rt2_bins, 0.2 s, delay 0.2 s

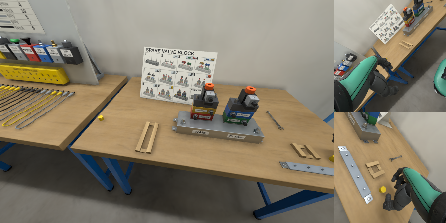R 334 -693 55, 0 0 -100, 97 26 0, 24, tips 16 20 106, 17 74 108, 6 43 74, -10 40 66, -21 39 59. L 269 330 301, -1 0 -100, -86 50 1, 55, tips 15 -12 124, 24 -81 125, 6 -82 126, -9 -40 66, -22 -39 59. Base. Camera 184 -11 428, 75 -10 -65, -11 -99 2

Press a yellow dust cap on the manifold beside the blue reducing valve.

0 128 128 112 128 128 128 212 129 132 127 129 123 126 128 128 126 128 128 126 128 129 126 128 128 128 128 128 128 110 128 128 128 128 128 128 128 128 128 128 128 128 128 128 128 128 128 128
